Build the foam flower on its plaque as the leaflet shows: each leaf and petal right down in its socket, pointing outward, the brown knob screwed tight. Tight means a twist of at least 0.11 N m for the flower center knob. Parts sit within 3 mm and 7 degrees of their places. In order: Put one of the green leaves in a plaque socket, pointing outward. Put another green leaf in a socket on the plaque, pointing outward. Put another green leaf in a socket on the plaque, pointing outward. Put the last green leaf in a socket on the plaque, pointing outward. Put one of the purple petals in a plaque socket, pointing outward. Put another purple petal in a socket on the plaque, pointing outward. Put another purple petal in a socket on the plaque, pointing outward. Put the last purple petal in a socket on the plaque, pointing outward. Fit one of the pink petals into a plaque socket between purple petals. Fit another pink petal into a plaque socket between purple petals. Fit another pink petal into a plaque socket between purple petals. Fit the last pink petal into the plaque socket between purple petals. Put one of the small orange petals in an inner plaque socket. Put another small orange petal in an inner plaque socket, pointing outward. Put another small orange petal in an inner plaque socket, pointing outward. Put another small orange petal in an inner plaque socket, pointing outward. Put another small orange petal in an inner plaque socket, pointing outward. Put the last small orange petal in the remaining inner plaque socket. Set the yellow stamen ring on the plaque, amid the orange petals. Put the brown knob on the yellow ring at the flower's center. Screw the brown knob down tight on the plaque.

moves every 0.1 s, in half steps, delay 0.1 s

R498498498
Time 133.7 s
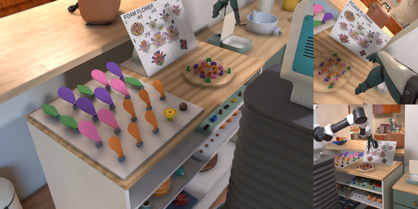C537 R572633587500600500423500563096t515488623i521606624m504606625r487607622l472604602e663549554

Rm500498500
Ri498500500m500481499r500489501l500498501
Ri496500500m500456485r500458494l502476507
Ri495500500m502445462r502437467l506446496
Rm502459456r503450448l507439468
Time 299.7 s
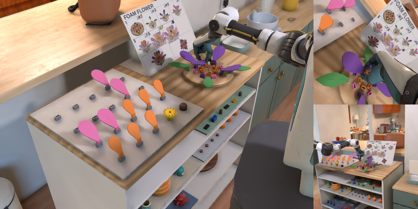C537 R546667556512599502416509553004t515533624i517558625m506544563r490542556l478542551e608619478

R502530496t502510497i501490497
R500514496500500500500t502508498i500492497
hold
Rt501508498
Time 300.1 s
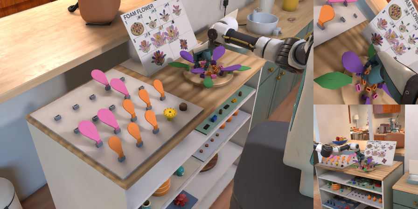C537 R546677556511599502415508553005t515533624i516559626m506545562r490543556l478542551e606622476

hold
hold
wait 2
R502496498
hold
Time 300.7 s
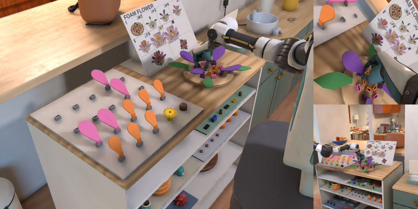C537 R545677556511599502415508553005t516532624i516558625m507545562r490543556l478542551e606622476

R502496498
hold
hold
R502500500496502500500
R502502500494502500500
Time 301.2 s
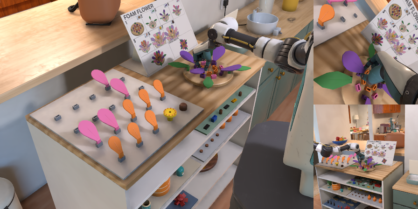C537 R546677556511599502415508553005t516532624i516558625m507545562r490543556l478542551e606622476

R500502498494500500500
R498502496
hold
R500500498
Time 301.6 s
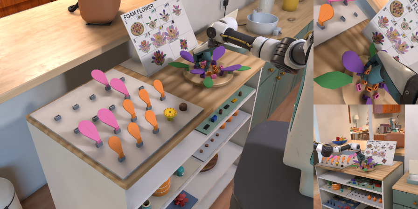C537 R546678556511599499416510553005t516532624i516558625m507545562r490543556l478542551e603622477

R502498498498500504500
R502500500495500510500
R506500502491500515500
R510500503488500519500
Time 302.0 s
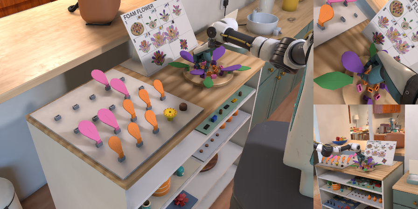C537 R546678556510599498415510552005t516532624i516558625m507545562r490543556l478542551e602622477

R512502503486498523500t500511497i501491498
R512504501486498523500t501513496i502489497
R508504499491500515500t501515495i502487495
Rt501516494i503485494
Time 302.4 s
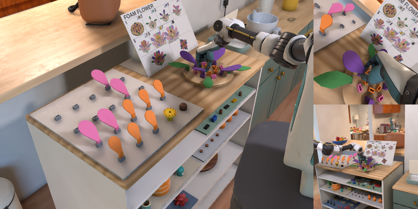C537 R547679558494599488414501551005t515532624i516558626m507545562r490543556l478542551e602618479

R500502494t501517494i503483493
Rt501518494
hold
hold
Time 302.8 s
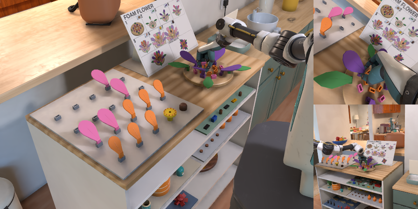C537 R547679558492599487414500552004t516533624i516558625m507545562r490543556l478542551e602617479

R500494496
R500488498500500496500
R497484494509500487500
R489484487518500475500t502513496i502488496
